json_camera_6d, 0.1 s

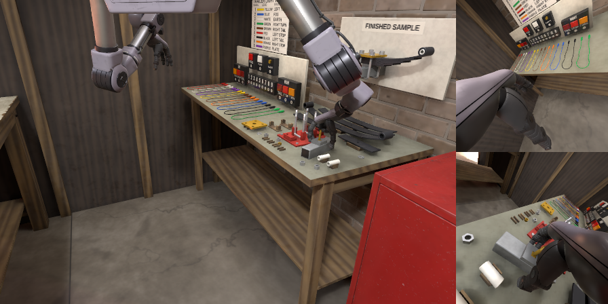R 351 -39 1150, 0 91 41, -64 -32 70, 70, tips 15 5 124, 24 89 125, 5 90 125, -11 40 66, -27 38 60. L -289 -383 1353, 1 91 41, -34 39 -86, 96, tips 15 12 123, 26 -105 124, 5 -106 125, -16 -106 122, -40 -102 103. Base. Camera 1353, -1 -91 -41
{"right": {"position": [0.351, -0.039, 1.150], "rotation": [-0.766, 0.268, -0.584, -0.643, -0.316, 0.698], "gripper": 0.070, "thumb": [0.015, 0.005, 0.124], "index": [0.024, 0.089, 0.125], "middle": [0.005, 0.090, 0.125], "ring": [-0.011, 0.040, 0.066], "little": [-0.027, 0.038, 0.060]}, "left": {"position": [-0.289, -0.383, 1.353], "rotation": [0.941, 0.136, -0.310, -0.338, 0.392, -0.856], "gripper": 0.096, "thumb": [0.015, 0.012, 0.123], "index": [0.026, -0.105, 0.124], "middle": [0.005, -0.106, 0.125], "ring": [-0.016, -0.106, 0.122], "little": [-0.040, -0.102, 0.103]}, "base": [0.000, 0.000, 0.000]}

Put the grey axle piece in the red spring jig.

{"right": {"position": [0.351, -0.040, 1.150], "rotation": [-0.766, 0.268, -0.584, -0.643, -0.315, 0.698], "gripper": 0.060, "thumb": [0.015, 0.011, 0.124], "index": [0.023, 0.083, 0.125], "middle": [0.005, 0.085, 0.125], "ring": [-0.011, 0.040, 0.066], "little": [-0.027, 0.038, 0.059]}, "left": {"position": [-0.289, -0.383, 1.353], "rotation": [0.941, 0.136, -0.310, -0.338, 0.392, -0.856], "gripper": 0.096, "thumb": [0.015, 0.012, 0.123], "index": [0.026, -0.105, 0.124], "middle": [0.005, -0.106, 0.125], "ring": [-0.016, -0.106, 0.122], "little": [-0.040, -0.102, 0.103]}, "base": [0.000, 0.000, 0.000]}
